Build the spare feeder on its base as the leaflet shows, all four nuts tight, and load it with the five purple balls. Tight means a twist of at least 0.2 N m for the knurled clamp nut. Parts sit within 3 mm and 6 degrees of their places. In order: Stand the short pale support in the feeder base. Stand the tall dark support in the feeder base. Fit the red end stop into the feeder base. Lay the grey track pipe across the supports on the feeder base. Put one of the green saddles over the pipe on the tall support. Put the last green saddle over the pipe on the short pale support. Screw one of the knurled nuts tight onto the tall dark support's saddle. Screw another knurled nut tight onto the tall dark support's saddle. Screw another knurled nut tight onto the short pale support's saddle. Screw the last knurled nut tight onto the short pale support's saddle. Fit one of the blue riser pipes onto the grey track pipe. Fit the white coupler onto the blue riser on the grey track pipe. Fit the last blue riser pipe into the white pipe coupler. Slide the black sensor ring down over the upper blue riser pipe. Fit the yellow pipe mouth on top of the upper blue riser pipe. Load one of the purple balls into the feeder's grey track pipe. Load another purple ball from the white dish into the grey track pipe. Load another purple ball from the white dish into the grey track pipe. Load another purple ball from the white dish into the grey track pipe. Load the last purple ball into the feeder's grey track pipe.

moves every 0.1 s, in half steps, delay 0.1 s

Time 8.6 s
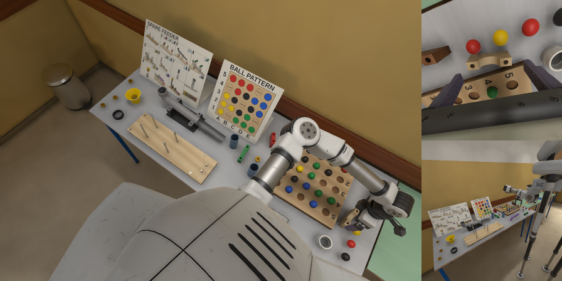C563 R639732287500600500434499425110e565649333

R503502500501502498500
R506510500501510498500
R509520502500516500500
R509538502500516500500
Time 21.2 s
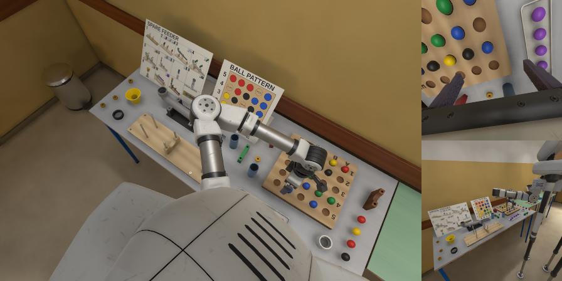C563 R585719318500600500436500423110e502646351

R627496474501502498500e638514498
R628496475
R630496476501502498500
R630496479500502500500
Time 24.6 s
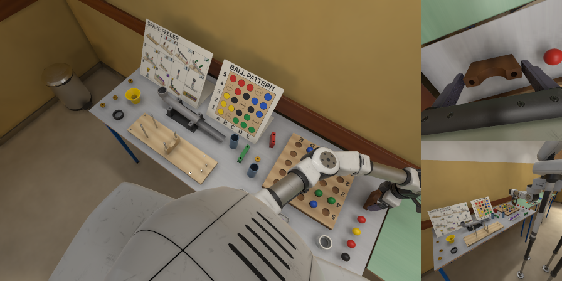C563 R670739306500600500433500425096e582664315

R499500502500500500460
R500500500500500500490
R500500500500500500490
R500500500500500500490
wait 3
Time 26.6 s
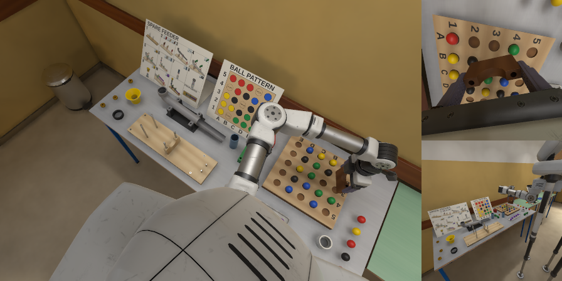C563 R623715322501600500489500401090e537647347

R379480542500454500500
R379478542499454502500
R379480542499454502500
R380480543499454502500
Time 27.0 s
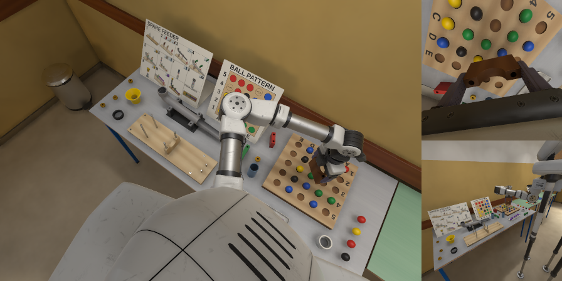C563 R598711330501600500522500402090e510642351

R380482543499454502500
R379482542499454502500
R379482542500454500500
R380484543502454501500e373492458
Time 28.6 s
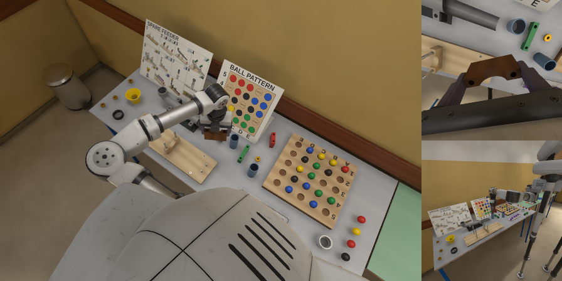C563 R500700364500600499600500495090e434635306

R381492541502454501500
R380494543502454501500
R380496543500454503500
R380496543499454502500
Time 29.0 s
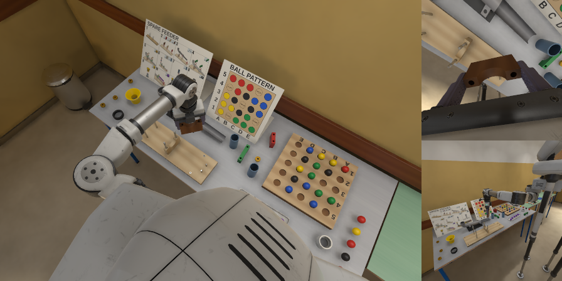C563 R472698374500600500595500532090e428635295

R380496543500454500500
R379496542502456501500
R379498542500456503500
R384498541500456503500
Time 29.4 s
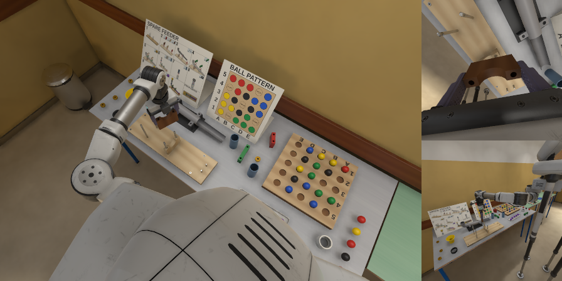C563 R446697382501600500579500561090e428636294

R397498539502460501500
R413500532502466501500
R438500524499476502500
R460500516499484502500
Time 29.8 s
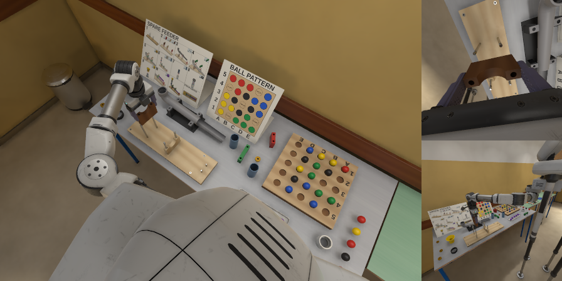C563 R427697389501600500562500579090e429637299

R484500510
R495500503502498501500
hold
hold
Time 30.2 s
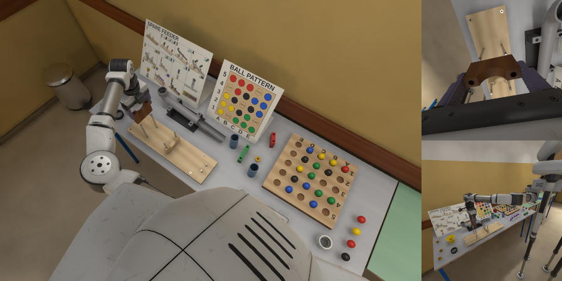C563 R425697390500600500559500581090e430638300

hold
R502504501
R502508501
R500512500
R500512500501500498500
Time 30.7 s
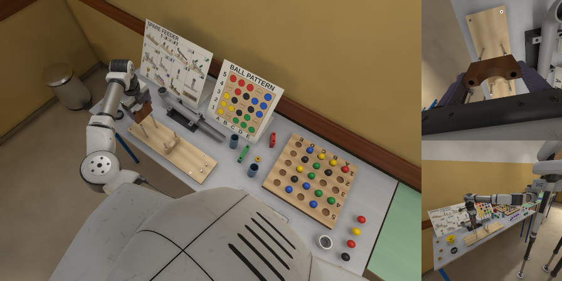C563 R425698390500600500559500581090e430638300

R500512500
R502510501
R502512501
R502512501
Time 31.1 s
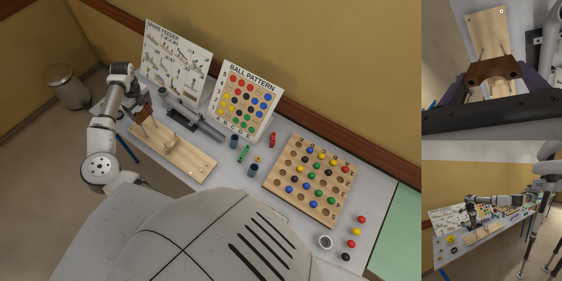C563 R425701390501600500559499581090e429640300

R500512500
R500510500
R500510500501500498500
R500512500
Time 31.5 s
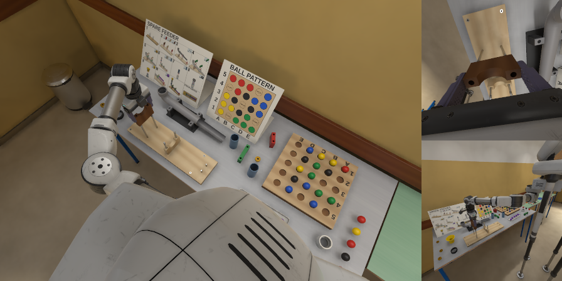C563 R425703390501600501559499581090e429641300

R500512500
R500512500
hold
hold
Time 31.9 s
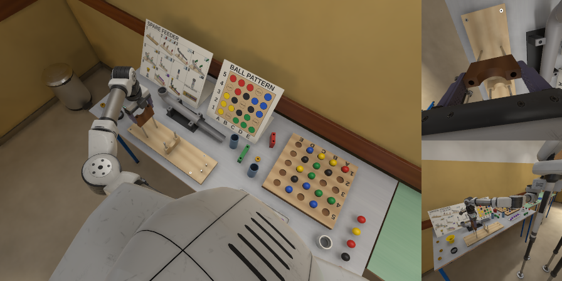C563 R425705390501600501559498581090e429642300

hold
R500518500
R502538501
R502554501
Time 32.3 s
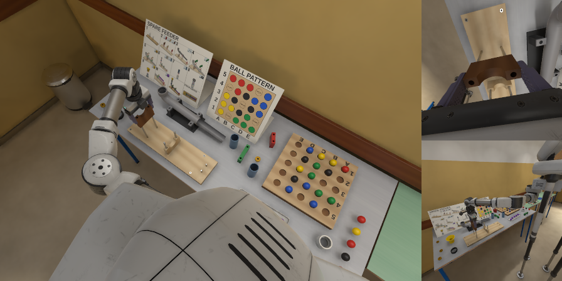C563 R425708390502600501559498581090e429644300

R502560501
R502564501
R502566501
R502566501e499542502
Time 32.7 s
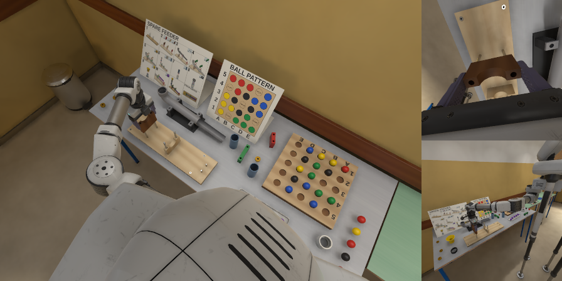C563 R425719390501600500559499581090e428649301

R502562501
R502550501
R502536501500500500515
R504520501
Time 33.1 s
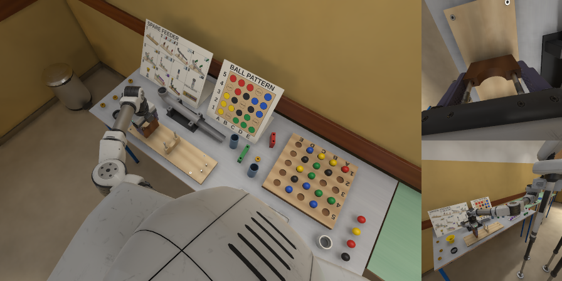C563 R425733390501600501559499581090e429657302

hold
R502500501
hold
hold
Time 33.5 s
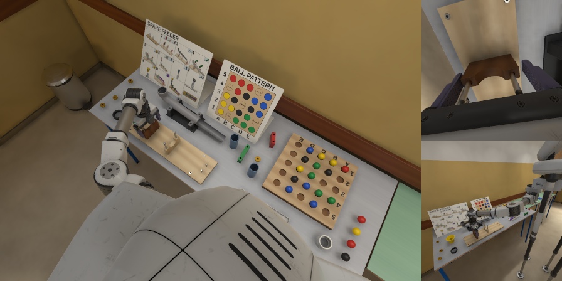C563 R425734391501600501559499581105e429658302

hold
hold
R500480500
R500456500500500500460
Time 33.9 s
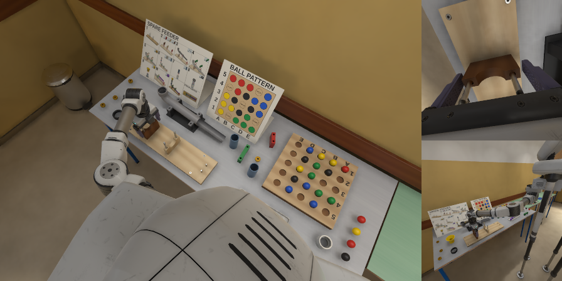C563 R425733390501600501559499581105e429657302

R500422500500502500460
R504398501500504500460
R513380500500510500500
R527380499500520500460
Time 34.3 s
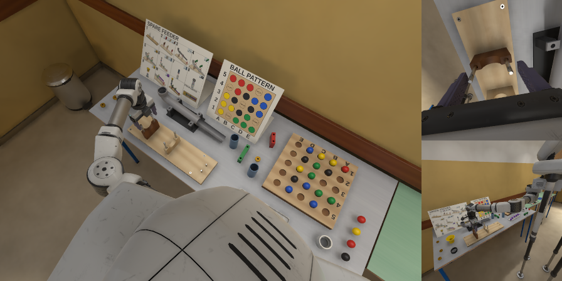C563 R426714390501600501562499579075e428647300

R556396502500536500461
R577432499499552502500
R593470498498566499500
R602498497498572499500
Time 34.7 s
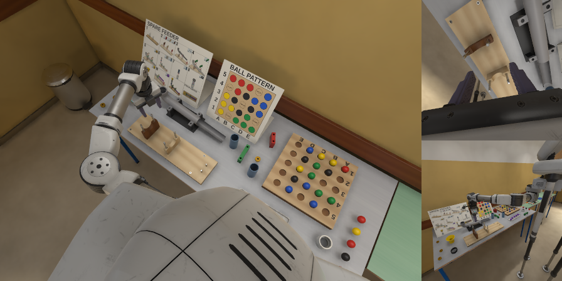C563 R441698390501600501585499552048e430638300

R606514495498574499500
R607518494500576500500
R606518490500576500500
R604516485498576499500
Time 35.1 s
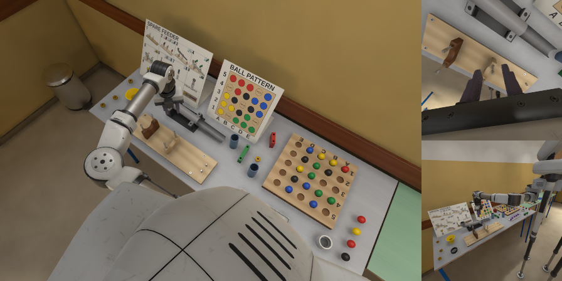C563 R460701389500600500600500507036e431639303

R604516483498574499500
R602518481500574500500e515518529
R603518480501576498500
R603516477500576497500
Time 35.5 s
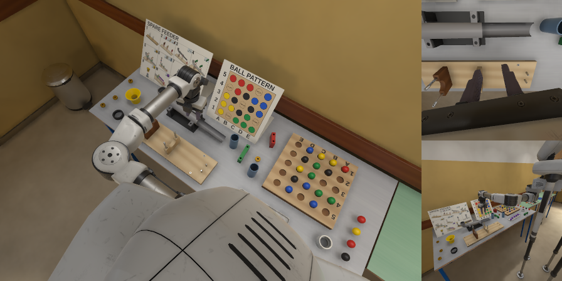C563 R485705385500600500585500447036e435642310

R603514474498574499500
R603516471500574500500
R601518470500576500500
R600518469500576500500
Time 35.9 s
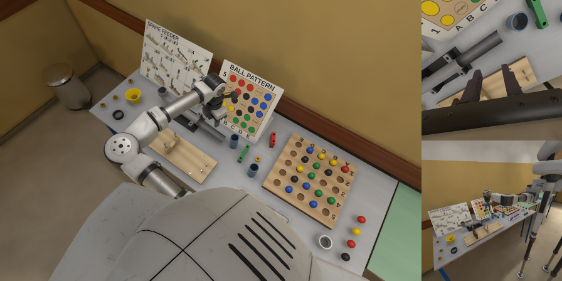C563 R507708380500600500545500411036e440644318

R601518467500574500500
R599516466498574499500
R599516463498576499500
R596516463501574498500
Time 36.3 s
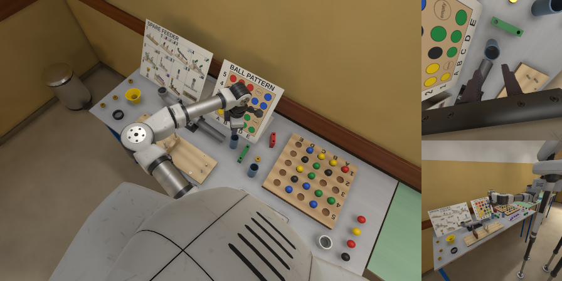C563 R527712373500600500491500400036e449646328

R586514466501566498500e547518540
R573512470500554500500
R552508479498538499500
R533506486498526499500
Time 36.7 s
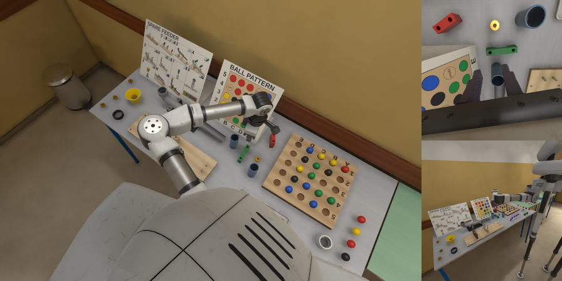C563 R542715367500600500455500411036e457649334

R515502494
R504500498500504500500
R500500500
hold
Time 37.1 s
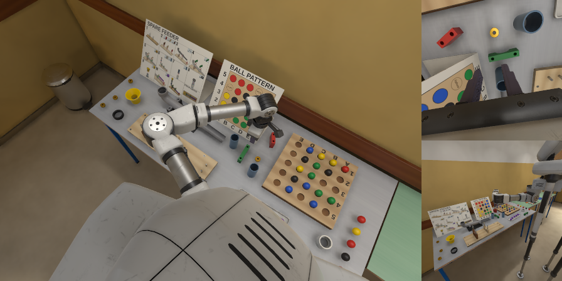C563 R545715366500600500447500415036e460649336

R503502500500498500540
R515508497502494501540
R534516494502488501540
R561530496502480504540
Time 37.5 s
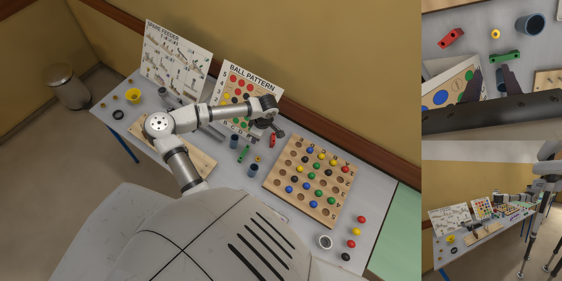C563 R547716365499600501450500413036e461649337

R580540505503472505540
R584544518503470505526
R572544532503470505500
R558540543502474507500
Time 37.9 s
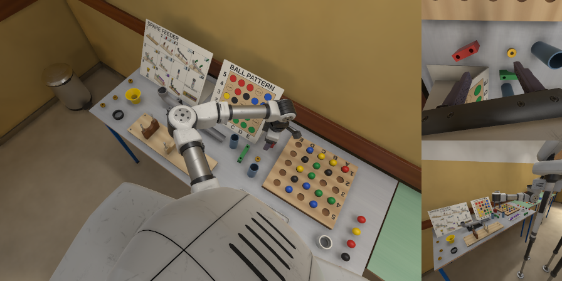C563 R565725369495600501470500405078e481654347

R547534550503476505500
R532526543502482504500
R518516531502488501500
R508506515
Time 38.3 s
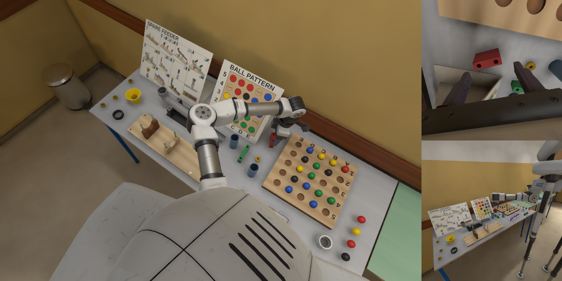C563 R572731377491600501484500401078e492657350

R503502505
hold
hold
R500514500
R498530499500498500500
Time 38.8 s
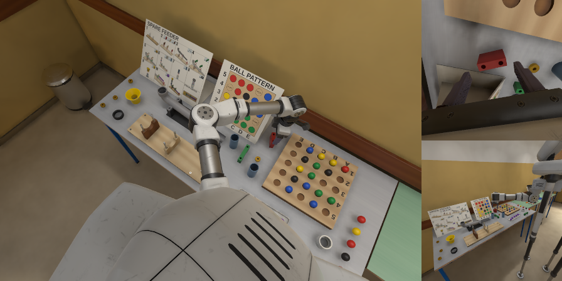C563 R572732378492600502484500401078e493657350

R498544499
R499548502
R500540500
R500530500
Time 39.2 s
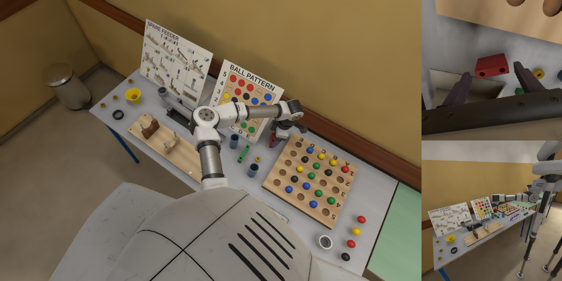C563 R572741378491600501485500401078e494662350

R500516500
hold
hold
R500500500500500500460
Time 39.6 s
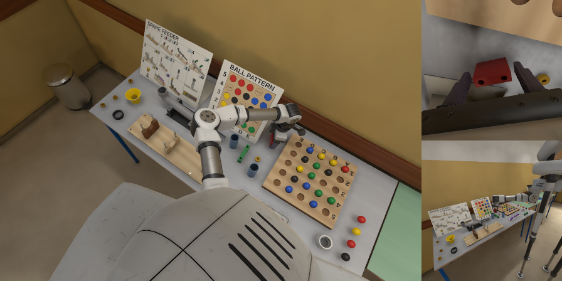C563 R572744378492600501485500401078e494663350

R500500500500500500460
R500500500500500500460
R500500500500500500460
R500500500500500500460
R500500500500500500490
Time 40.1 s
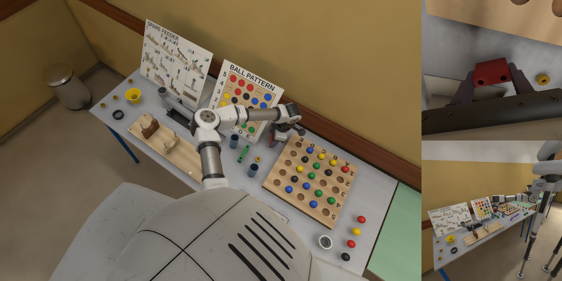C563 R572744378492600501485500401058e494663350

R500500500500500500490
R500500500500500500490
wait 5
R500482500
R498464499
R494452495
R485450490500502500500e477480496
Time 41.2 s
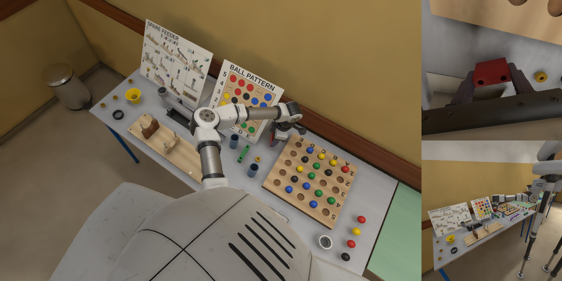C563 R572739378492600502485500401058e492660350

R474454481500504500500
R466462472500506500500
R456476465499508502500
R448484459499510502500
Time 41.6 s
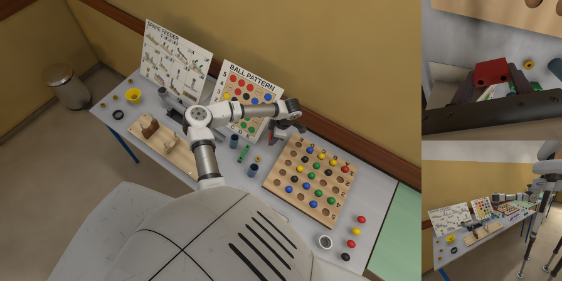C563 R566730373492600502482501402058e484655348

R439492454500512500500
R428494449500514500500
R410494445497516500500
R397494442497518500500
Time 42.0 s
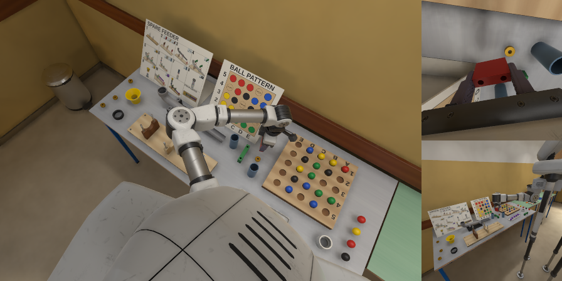C563 R552728363492600503472501404058e468652341

R387494444500520500500
R384494449500520500500e388484416
R378494455499520502500
R378494462499520502500
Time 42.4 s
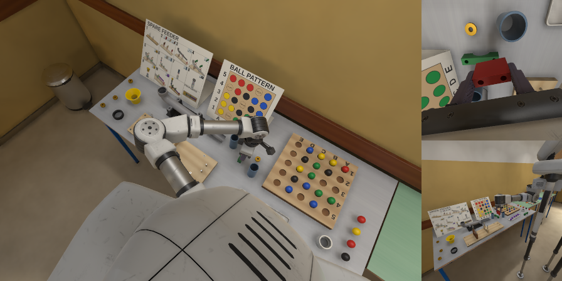C563 R529727352493600504459501409058e445649324

R377494467499520502500
R378496471497520500500
R392496477499516502500e436482383
R409496484500514500500
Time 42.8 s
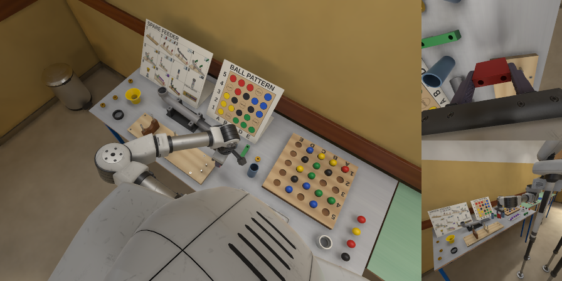C563 R503726345493600505446500416058e428643299

R432496490500510500500
R455498494499506502500
R479500498
hold
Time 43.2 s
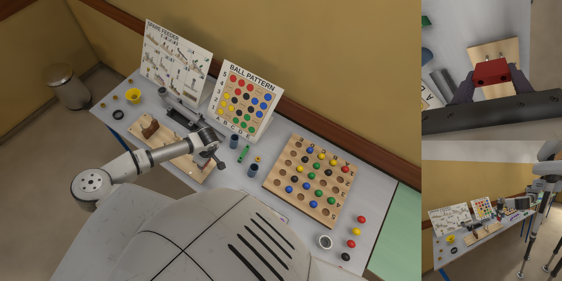C563 R490726342493600505441500419058e424641288

R500500500500500500500
hold
hold
R500504500
R501510498
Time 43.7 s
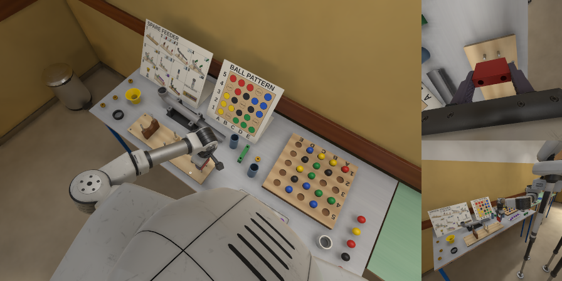C563 R490726342493600505441500419058e424641288

R501512498
R500512500
R500512500
R500512500
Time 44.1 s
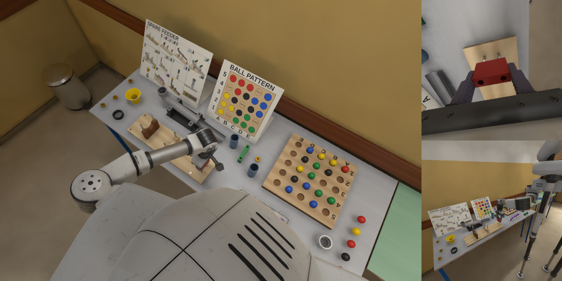C563 R490728342493600505441500419058e424643288

R500510500
R500510500
R500512500
R500512500
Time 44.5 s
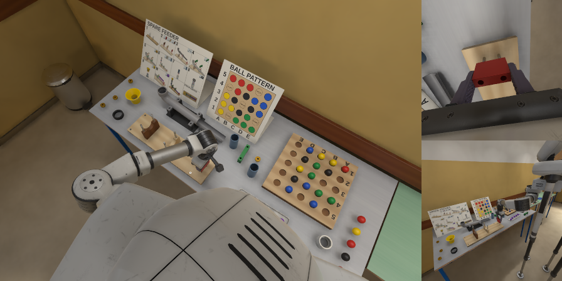C563 R490731342493600505441500419058e424644289

R501512498
R500512500
R500512500
R500510500
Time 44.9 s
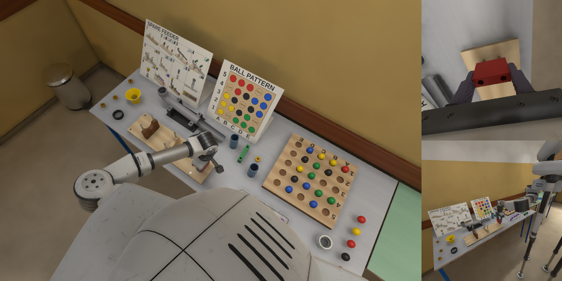C563 R490733342493600505441500419058e424645290

R498510499
R500508500
hold
R501504498
